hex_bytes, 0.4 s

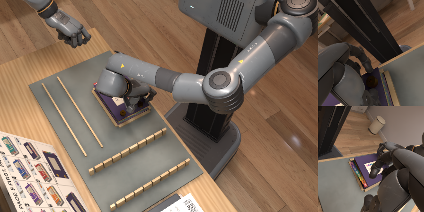R -231 917 863, 0 100 0, 93 0 -36, 18, tips 17 22 108, 26 70 109, 6 44 75, -13 40 66. L 1 1047 709, 2 100 1, -73 2 -69, 19, tips 17 -22 107, 26 -70 109, 6 -44 74, -13 -40 67. Camera 1091, 5 83 56, 100 -6 0

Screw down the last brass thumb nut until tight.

800800800800800800D038008008008008008008008008008008008007F580A7F77FB80449ECE0800800800800800800800800800800800800
